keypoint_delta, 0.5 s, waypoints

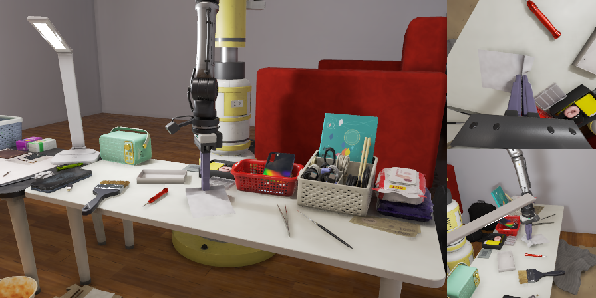R -44 334 903, 0 100 -1, -25 0 97, 2. Camera 372, 0 26 97, 100 0 0

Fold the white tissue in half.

R497423510498499506500499497
